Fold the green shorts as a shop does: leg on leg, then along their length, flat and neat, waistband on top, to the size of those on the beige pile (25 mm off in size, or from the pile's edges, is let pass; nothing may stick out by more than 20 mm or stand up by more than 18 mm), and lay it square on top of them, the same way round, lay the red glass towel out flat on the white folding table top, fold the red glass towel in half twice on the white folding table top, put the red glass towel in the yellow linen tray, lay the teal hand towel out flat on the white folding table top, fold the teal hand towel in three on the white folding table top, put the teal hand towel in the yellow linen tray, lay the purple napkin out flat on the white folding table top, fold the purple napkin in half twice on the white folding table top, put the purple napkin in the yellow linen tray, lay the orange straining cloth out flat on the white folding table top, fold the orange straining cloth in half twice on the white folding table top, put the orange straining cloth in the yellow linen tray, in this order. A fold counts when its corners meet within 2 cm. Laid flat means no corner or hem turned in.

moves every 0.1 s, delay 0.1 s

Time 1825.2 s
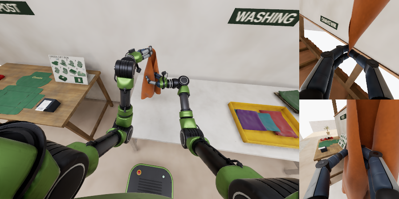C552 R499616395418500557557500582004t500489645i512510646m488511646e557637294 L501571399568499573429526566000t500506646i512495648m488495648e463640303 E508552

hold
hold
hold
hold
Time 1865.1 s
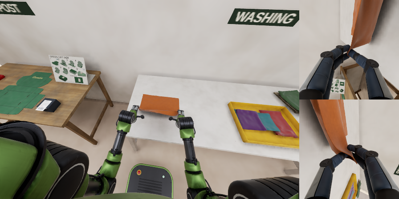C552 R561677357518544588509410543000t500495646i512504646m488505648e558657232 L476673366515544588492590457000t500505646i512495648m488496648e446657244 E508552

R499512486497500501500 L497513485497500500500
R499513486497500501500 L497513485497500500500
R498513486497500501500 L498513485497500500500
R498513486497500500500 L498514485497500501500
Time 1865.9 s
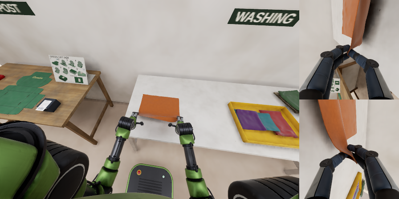C552 R560687348518550584510414549000t500495646i512504647m488505648e559656225 L474683356515550585491586450000t500505646i512495648m488496648e443655236 E508552

R498512486 L498513485497500501500
R498512486497500500500 L498513485497500501500
R498512486497500500500 L498512485497500501500
R498512486497500501500 L498512486497500500500
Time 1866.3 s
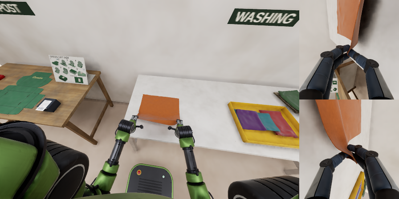C552 R560691343518553583511415552000t500495646i512504647m488505648e559656221 L474688351514554583490584447000t500505646i512495648m488496648e442654232 E508552

R499512486497500501500 L498513486497500500500
R499512486497500501500 L498513486497500500500
R499511487497500500500 L498513485497500501500
R498512486497500500500 L498514485497500501500
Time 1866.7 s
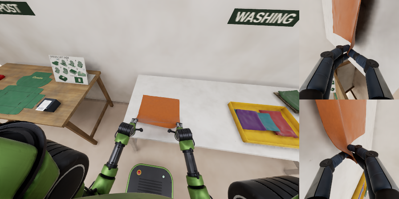C552 R559696339517556581512417555000t500495646i512504647m488505648e560655218 L473693346514557581490582444000t500505646i512495648m488496648e441654229 E508552

R498511487497500501500 L498514485497500501500
R498511487497500501500 L498513486497500500500
R499510487497500501500 L498513486497500500500
R498511486497500500500 L498513485497500500500
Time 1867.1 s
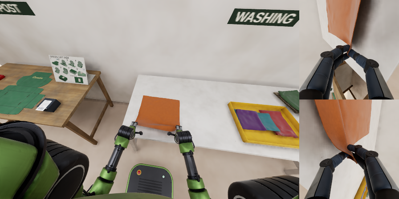C552 R559700334516560579512420558000t500495646i512504647m488505648e560654215 L472698342514560579490580441000t500505646i512495648m488496648e440652226 E508552

R498510486496500501500 L498513485497500501500
R498510486496500501500 L498513485496500501500
R498509486496500501500 L498513485496500501500
R498509485496500501500 L498513485496500500500
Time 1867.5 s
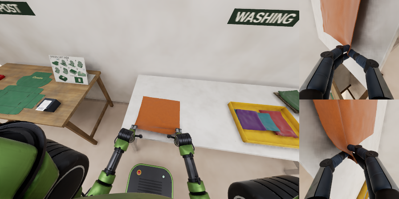C552 R558704330516563576513422562000t500495646i512504647m488505648e561654213 L471703337513563577489578438000t500505646i512495648m488496648e438651223 E508552

R498509486 L498512485496500500500
R498507488497500500500 L498510487497500500500
R499505491 L498507490498500501500
R499503494498500500500 L499504494
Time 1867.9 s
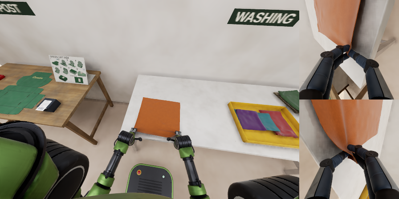C552 R557707325516566573513425565000t500495646i512504647m488505648e561653210 L471707332513566574489575435000t500505646i512495648m488496648e437650221 E508552

L500502497499500500500
R500500499 L500500499
hold
hold
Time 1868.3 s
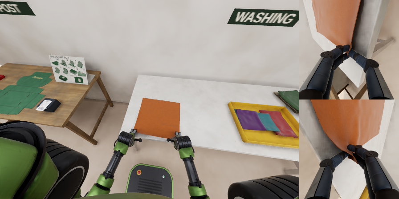C552 R557707324515567573513426566000t500495646i512504647m488505648e561653210 L471708331513567573488574434000t500505646i512495648m488496648e437650220 E508552

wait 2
R500500500 L500500500
L501500501
hold
R500500500
hold
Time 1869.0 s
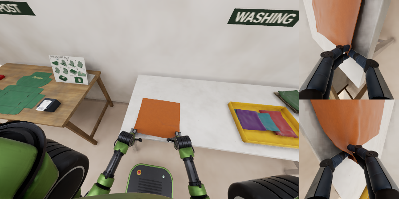C552 R557707324515567573513426566000t500495646i512504647m488505648e561653210 L471708331513567573489574434000t500505646i512495648m488496648e437650221 E508552

hold
L499500498
R500500500 L499501497
R500501500 L499501495
R500502500 L499501494
R500502500501501500500 L499501493
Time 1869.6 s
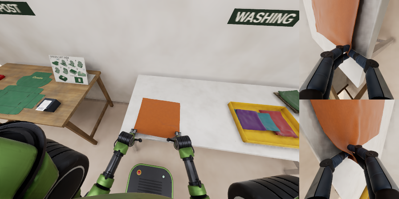C552 R557708324515567573513426566000t500495646i512504647m488505648e561653210 L471708330513567573489574434000t500505646i512495648m488496648e437650220 E508552

L499501493
R500501500 L500501494
L500500495
hold
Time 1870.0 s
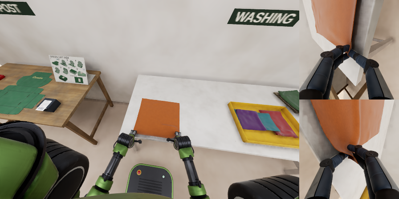C552 R557708325516566573514425565000t500495646i512504647m488505648e561653210 L470709328513567573489574434000t500505646i512495648m488496648e436649218 E508552

R500500500
hold
hold
R501498502t500513493i500492496m500488494 L500498501t500494497i500507497m500507497
R501495504t500507496i500496498m500493496 L501496503t500497499i500504498m500503498
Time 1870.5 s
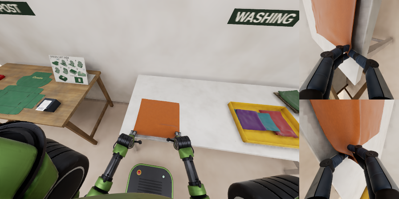C552 R557708325516566573514425565000t500495646i512504647m488505648e561653210 L470709327513567573489574434000t500505646i512495648m488496648e435649218 E508552

R502492507t500493499i500508500m500507498 L501492506t500509500i500493499m500492499
R502490508t500497500i500503500m500502499 L501490508t500503500i500498499m500498499
R502491508t500488500i500511500m500511499 L501490508t500512500i500490499m500489499
R501493506t500482500i500517500m500517500 L501492506t500516499i500484499m500484499
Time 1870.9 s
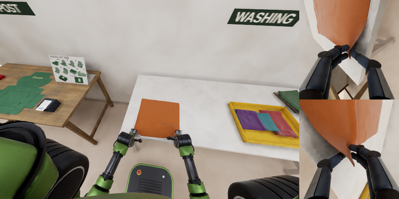C552 R558706327516566573514425565000t500491645i512508646m488508647e561653212 L471706330513567573489574434001t500510646i512492647m488492647e436650219 E508552

R500496503t500481500i500518500m500519500 L501495504t500518500i500482500m500482500
Rt500487500m500513500
hold
Lm500497500
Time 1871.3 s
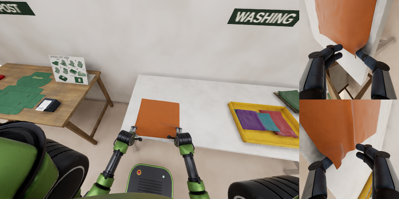C552 R558705328516566573514425565036t500473646i512525647m488525647e560654213 L471704331513567573489574434035t500527646i512475647m488475647e437650220 E508552

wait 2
R500500498 L500499498501500500500
R499499495i500501500m500501500 L499499496t500501500i500499500m500499500
R499499491501500500500 L499500494
R498499487t500499500m500502500 L499500492501500500500i500498500m500499500
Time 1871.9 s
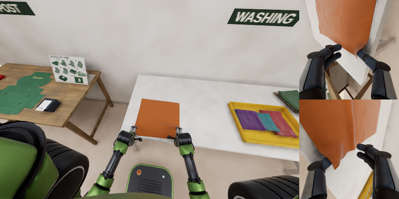C552 R558705328516566573514425565038t500472646i512527647m488527647e561654213 L471704331513567574489575434038t500528646i512474647m488473647e436650220 E508552

R499500485501499500500i500501500m500501500 L499500491502500500500t500501500m500499500
R499499485501499500500i500501500m500501500 L499500491m500499500
R499499485502500500500t500499500m500501500 L499499491502500500500
R498499486502500500500t500499500i500502500 L499499492t500501500i500499500m500498500
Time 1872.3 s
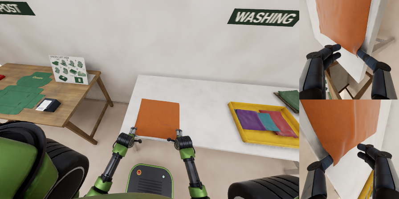C552 R557704323516566574514425564040t500471646i512528647m488528647e561652208 L471704328513565575489576436040t500529646i512472647m488472647e435649217 E508552

R498500485m500501500 L499499492502501500500
R498499486502500500500t500498500i500502500m500502500 L499499492t500502500i500498500m500498500
R498498485 L499499492502500499500
R498498486502500500500t500498500i500502500m500502500 L499499492502500499500t500502500i500498500m500498500
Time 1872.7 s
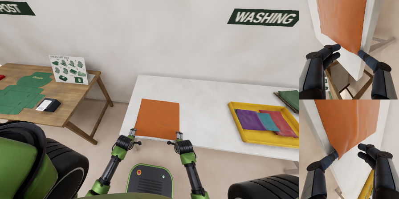C552 R557704318516564575514423563042t500470646i512530647m488529647e563650202 L470704325513564576488577437042t500530646i512471647m488470647e433647214 E508552

R498499485502500500500 L499499493502500499500
R498499486t500498500i500502500m500502500 L499499493502500500500t500502500i500498500m500498500
R498498486502500499500 L499499493502500500500
R498498486502500499500t500497500i500502500m500503500 L499499492502500500500t500503500i500497500m500498500
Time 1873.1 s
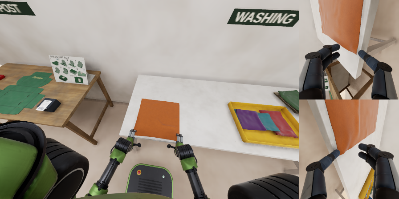C552 R556704313516562577514422561046t500468646i512531647m488531647e566647197 L470704323514562577489578439046t500532646i512469647m488469647e431645212 E508552

R498499486502500499500i500502500 L499499492502500499500m500498500
R498500486503500500500t500496500i500504500m500504500 L498500490503500499500t500504500i500496500m500496500
R497502486505500499500t500493500i500508500m500507500 L498502490506500499500t500507500i500493500m500492500
R497504487508500499500t500496500i500504500m500504500 L497504489508500499500t500503500i500496500m500496500
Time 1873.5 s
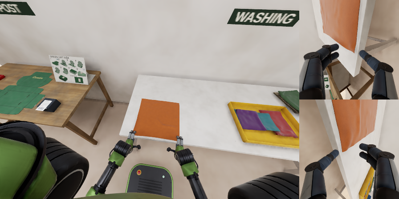C552 R555703309516560578513420559051t500465646i512533647m488533647e569645193 L469703320514560579489580441051t500535646i512467647m488467647e428643209 E508552

R497505489508500498500t500493500i500508500m500508500 L497505490508500499500t500508500i500492500m500492500
R497504492507499499500t500495500 L498504491506500499500
L499502495504500499500t500505500
Ri500502500
